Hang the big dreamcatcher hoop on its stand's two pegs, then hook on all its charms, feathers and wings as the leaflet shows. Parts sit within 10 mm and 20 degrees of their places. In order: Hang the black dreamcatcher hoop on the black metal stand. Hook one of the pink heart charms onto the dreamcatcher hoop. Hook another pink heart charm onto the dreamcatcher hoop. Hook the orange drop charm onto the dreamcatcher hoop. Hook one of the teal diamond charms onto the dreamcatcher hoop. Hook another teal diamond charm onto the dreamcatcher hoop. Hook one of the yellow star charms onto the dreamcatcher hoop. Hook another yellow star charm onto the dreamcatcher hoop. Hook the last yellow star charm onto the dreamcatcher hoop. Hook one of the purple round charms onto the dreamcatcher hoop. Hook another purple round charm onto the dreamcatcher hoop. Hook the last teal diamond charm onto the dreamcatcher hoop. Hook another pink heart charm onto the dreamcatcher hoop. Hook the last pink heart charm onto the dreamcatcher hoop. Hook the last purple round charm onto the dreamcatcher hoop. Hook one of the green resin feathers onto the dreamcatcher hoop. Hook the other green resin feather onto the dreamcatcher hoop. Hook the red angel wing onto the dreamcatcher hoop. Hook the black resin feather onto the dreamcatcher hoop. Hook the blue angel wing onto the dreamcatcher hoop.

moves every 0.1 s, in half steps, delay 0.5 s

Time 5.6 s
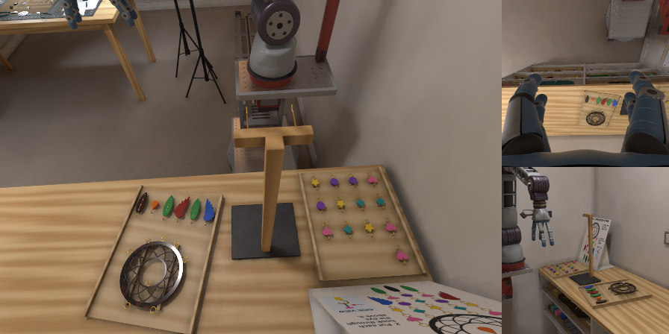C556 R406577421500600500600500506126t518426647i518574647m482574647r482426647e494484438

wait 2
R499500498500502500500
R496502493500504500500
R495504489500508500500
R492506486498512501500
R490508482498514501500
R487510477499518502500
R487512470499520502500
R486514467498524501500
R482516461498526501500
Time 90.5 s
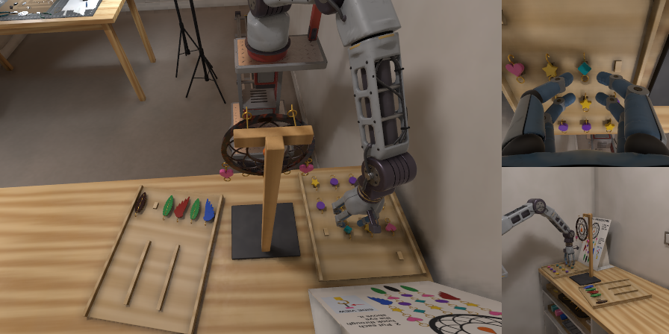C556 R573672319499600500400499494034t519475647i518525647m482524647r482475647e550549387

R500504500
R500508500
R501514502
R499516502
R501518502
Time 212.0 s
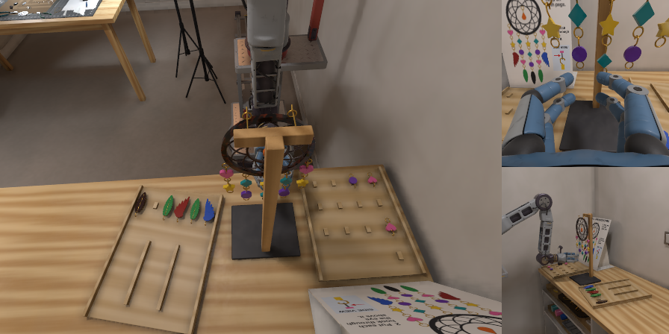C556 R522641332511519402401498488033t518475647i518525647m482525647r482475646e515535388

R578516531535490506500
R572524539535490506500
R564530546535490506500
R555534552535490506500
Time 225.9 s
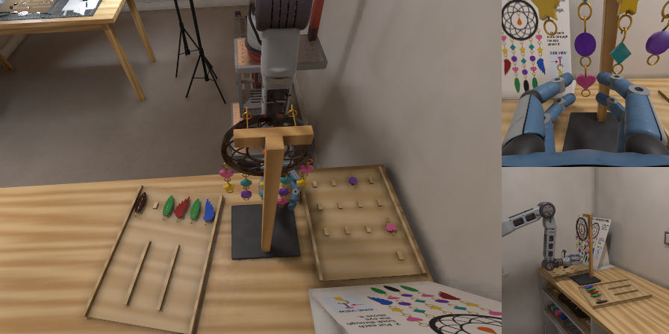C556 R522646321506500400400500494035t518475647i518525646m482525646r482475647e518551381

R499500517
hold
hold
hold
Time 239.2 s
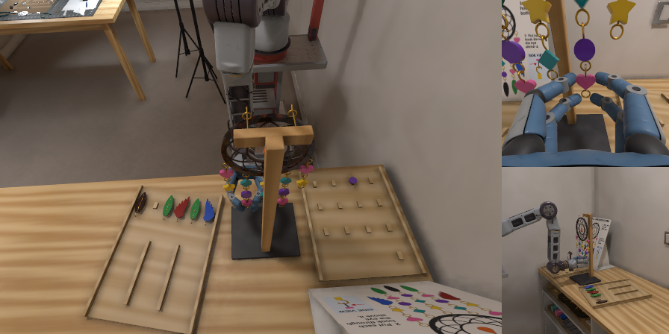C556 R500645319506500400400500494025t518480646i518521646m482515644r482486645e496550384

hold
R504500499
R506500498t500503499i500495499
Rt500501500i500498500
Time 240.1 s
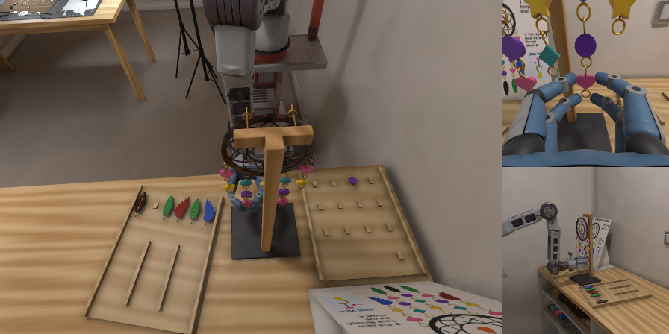C556 R500645319506500400400500494025t518480646i518522646m482515644r482486645e497551383

hold
Rm500506501r500494501
Rt500499500m500505501r500494501
Rt500499500i500499500m500505502r500495502
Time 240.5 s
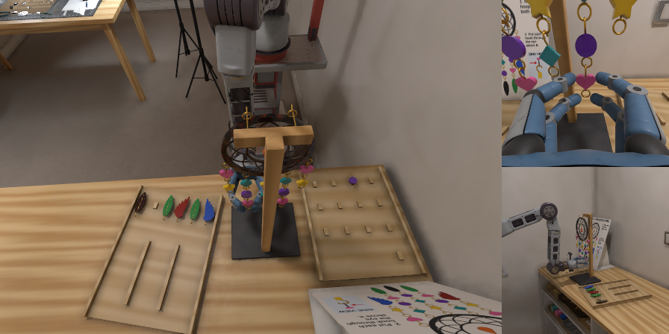C556 R500645319506500400400500494028t518479646i518523646m482516644r482485645e497551383

R499500504i500499500r500496501
R500500508m500502501
R500500515
R499500519m500501500
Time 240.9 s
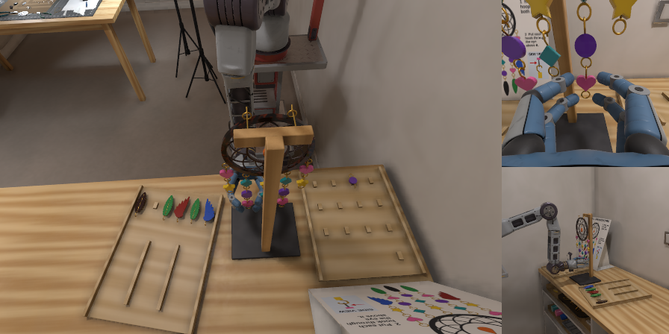C556 R500645319506500400400500494033t518476646i518526646m482520645r482480645e497551383

R497500524
R498498528
R500500529
R502502527
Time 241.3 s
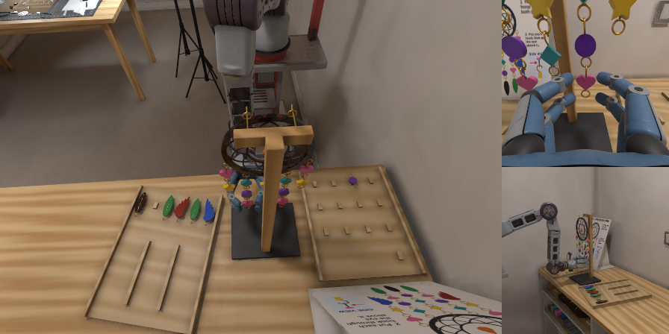C556 R500645320506500400400500494033t518475646i518525646m482524646r482476646e496551383

R501502518
hold
hold
hold
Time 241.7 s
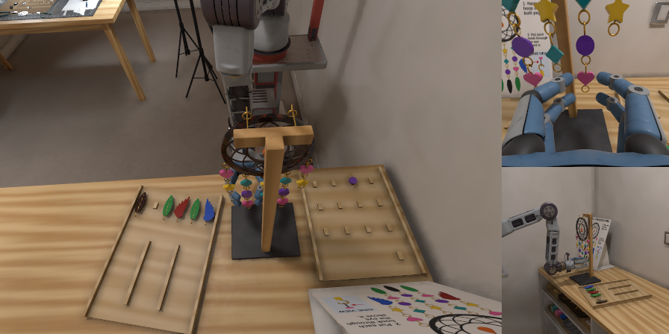C556 R500645325506500400400500494033t518475646i518525646m482525647r482475646e495551384

R511502503506498500500
R525506507513498502500
R542508515520496503500
R556512519526494505500
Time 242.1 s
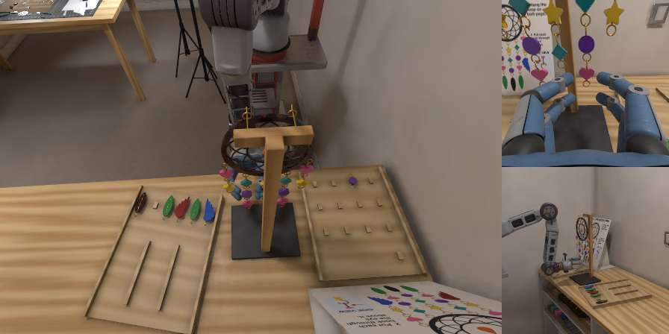C556 R500645328506500400400500494033t518475646i518525646m482525647r482475646e494551384

R566514518533494505500
R572514516535494506500
R575510515535494506500
R578504516535494506500
R582502522535494506500
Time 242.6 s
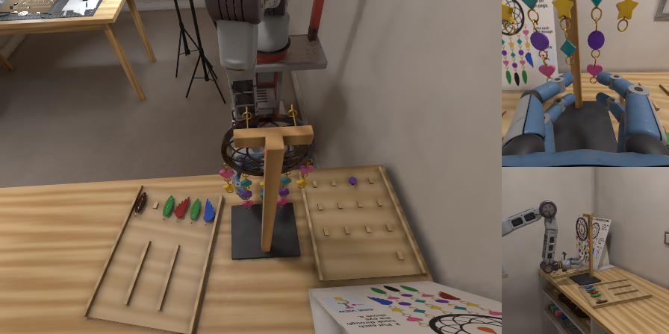C556 R506647330508510401400499492033t518475646i518525646m482525647r482475646e501545385

R583502527537494506500
R579510535537494504500
R571518543536494502500
R562530553537494504500
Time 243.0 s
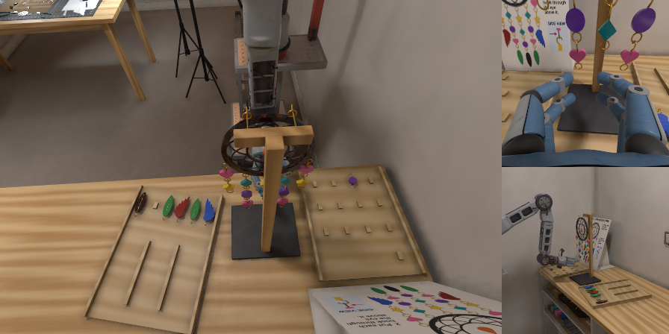C556 R521650334511534407401497487033t518475646i518525646m482525647r482475646e516533390

R554536557535494504500
R548542557535492504500
R541544553535492504500
R541542548537494504500
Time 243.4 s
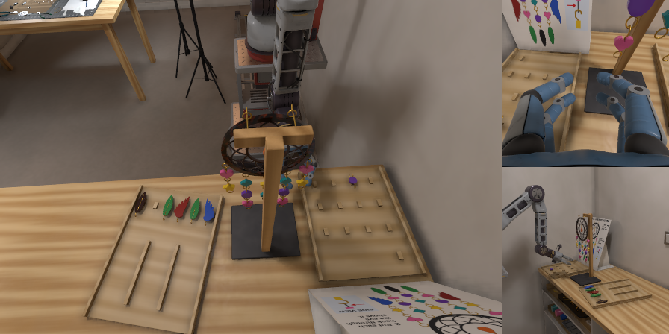C556 R538653340513556418402498483033t518475646i518525646m482525647r482475646e530522398

R545538545536496502500
R545532539536500502500
R545528532537502504500
R548522527537504504500
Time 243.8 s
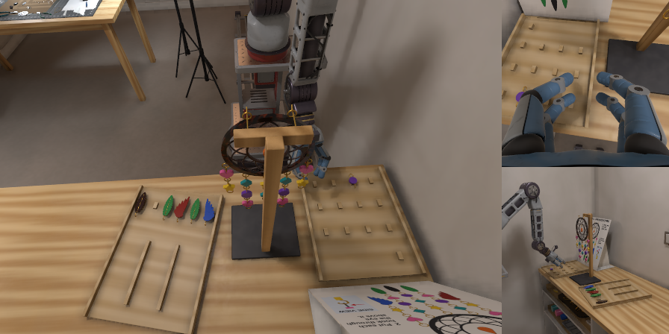C556 R549661353515575435403500478033t518475646i518525646m482525647r482475646e538520402

R549516525535504504500
R548508521533506507500
R549500517531508507500
R552492507529510508500
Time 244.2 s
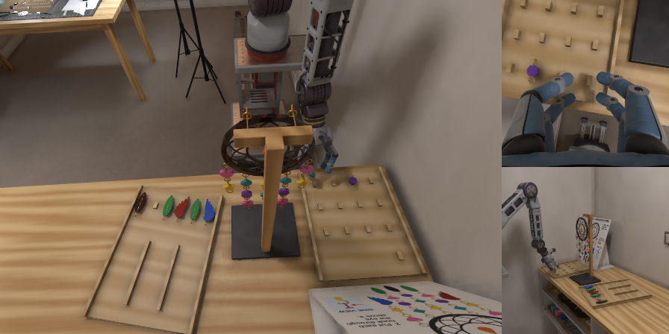C556 R558669362514589456403504477033t518475646i518525646m482525647r482475646e545520404

R556486500528512508500
R562478492524512510500
R564476483519512509500
R557488468512508505500
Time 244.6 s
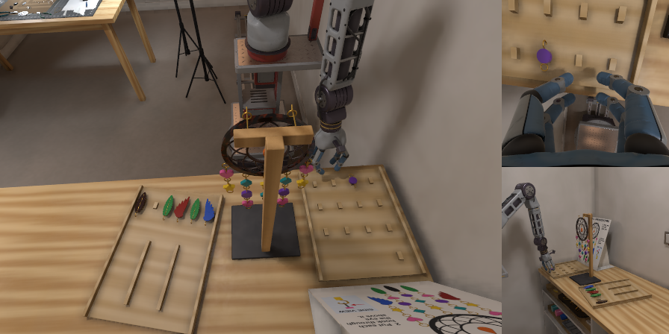C556 R568672368509597479402505482033t518475646i518525646m482525647r482475646e552520406

R546506459504504501500
R524526468500502500500
R506534484
R496526495
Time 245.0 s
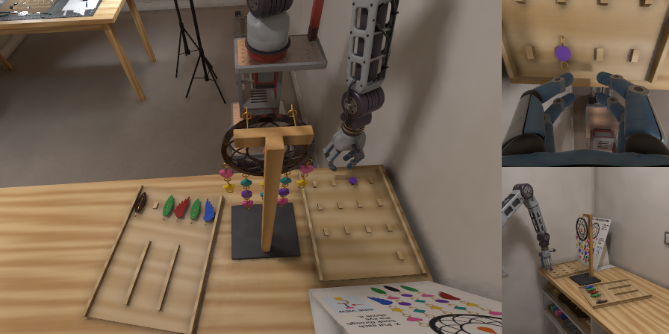C556 R579669368502600496400501491033t518475646i518525646m482525647r482475646e558522408

hold
hold
hold
R500504500
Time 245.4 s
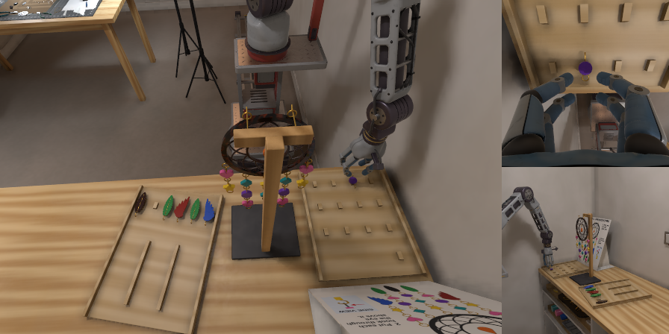C556 R587671361500600500400500494033t518475646i518525646m482525647r482475646e562529404

R500510500
R500516500
R500518500
R500520500
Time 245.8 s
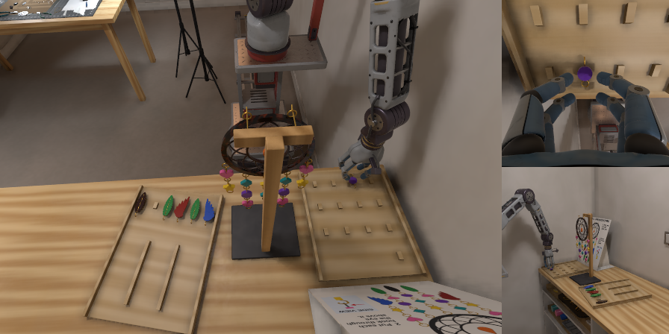C556 R587673361500600499400500494033t518475646i518525646m482525647r482475646e562529404

R501520502
R501516502
R500510500
hold
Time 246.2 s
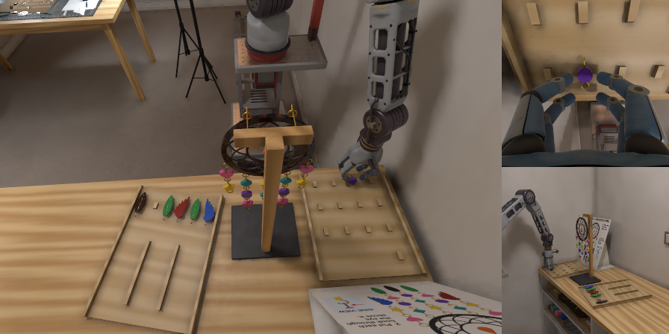C556 R587676361500600499400500494033t518475646i518525646m482525647r482475646e563531403

R500504500
hold
hold
hold
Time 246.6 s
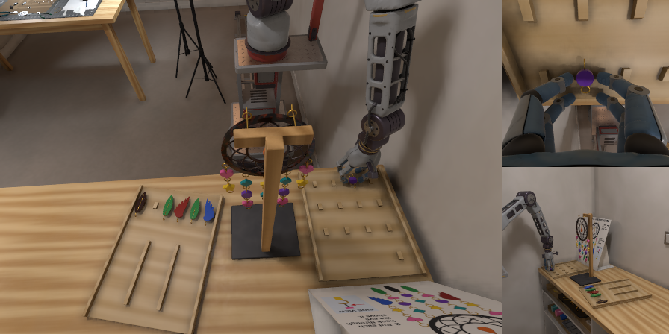C556 R587679361500600499400500494033t518475646i518525646m482525647r482475646e563534401

Rt500501500i500499500m500498500r500501500
Rt500505500i500496500m500495500r500504500
hold
Rt500505500i500496500m500495500r500504500
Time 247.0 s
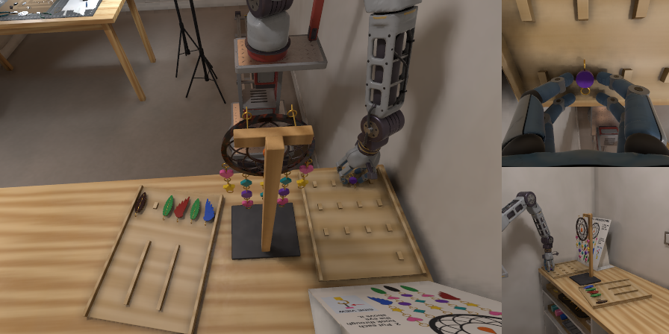C556 R587680361500600499400500494033t518475646i518525646m482525647r482475646e564534401

Rt500501500i500499500m500499500r500501500
Rt500504498i500494498m500493498r500506498
Ri500493498r500506498
Rt500504498m500494498
Rt500504499
hold
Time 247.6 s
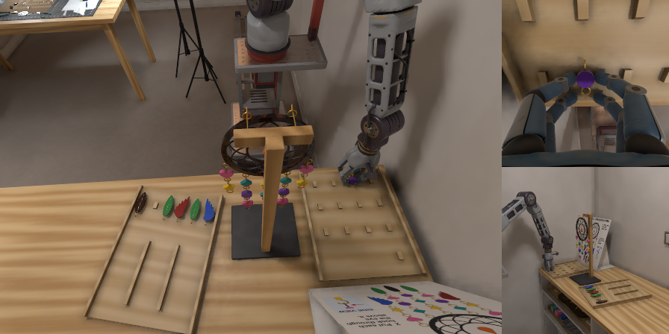C556 R587680361500600499400500494025t518480647i518521646m482520647r482479646e564534401

Rr500501500
hold
hold
R498496501
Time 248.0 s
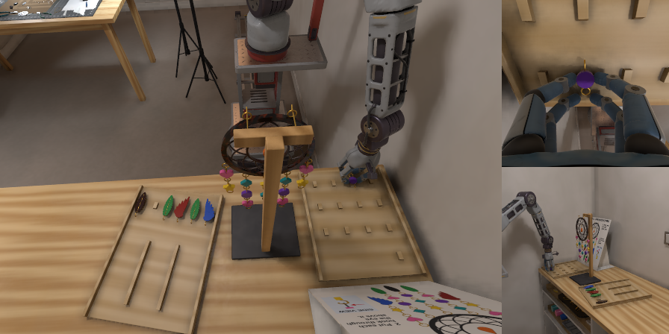C556 R587680361500600499400500494022t518481646i518520646m482513644r482485644e564534401

R498492501
R500482500
R500474500
R486466508498498499500
R470468517493494496500
R458482519483488492500
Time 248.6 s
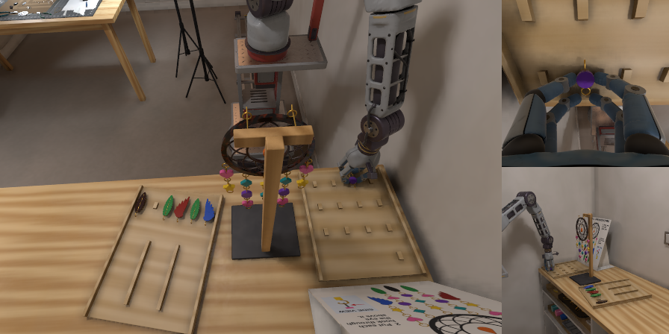C556 R586679361500600499400500494022t518481646i518520646m482513644r482486644e563533401

R452500514478486490500
R450508509474486491500
R451504502472486492500
R454500499471486492500
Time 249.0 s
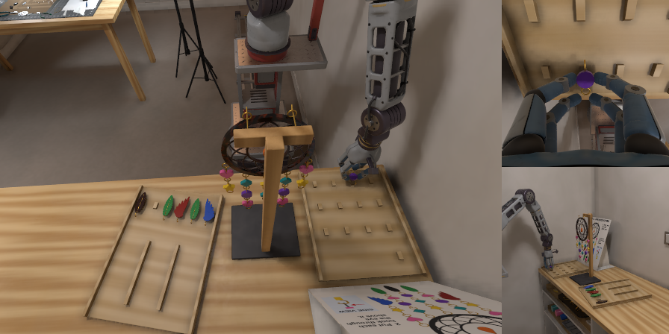C556 R584673363501600497400501492022t518481646i518520646m482513644r482486644e560527404

R455494495471488492500
R456486492469490495500
R457480490467492495500
R458474485465496496500
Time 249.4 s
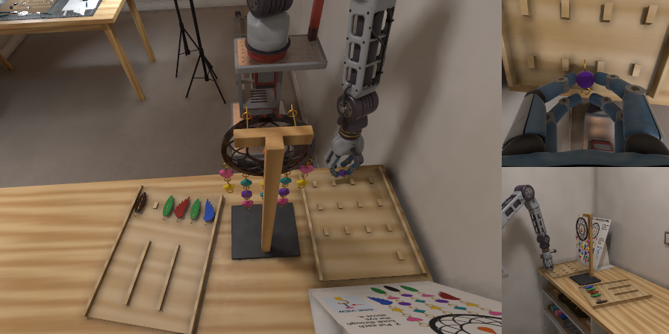C556 R574673364509598480402505481022t518481646i518520646m482513644r482486644e554523405

R459470481463496496500
R460462472463498496500
R463458465463502494500
R463458459465506494500
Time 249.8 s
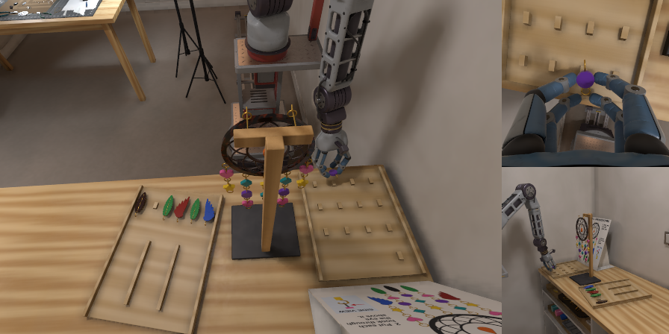C556 R565670362516590460404505472022t518481646i518520646m482513644r482486644e548521404

R460460458465506494500
R451468460465506494500
R445480468465508496500
R438494481467508495500
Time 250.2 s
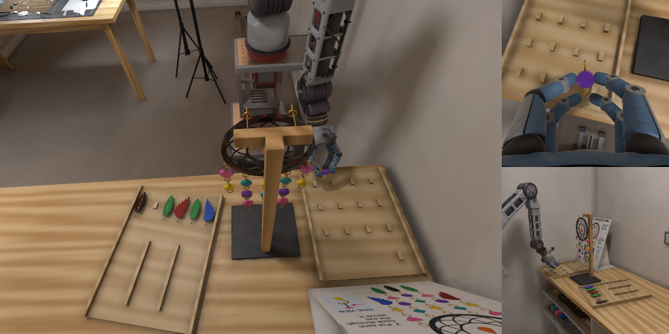C556 R557662356519577439404501471022t518481646i518520646m482513644r482486644e542520402

R434500488467510495500
R429502492469510493500
R432500489469510493500
R435494478467510493500
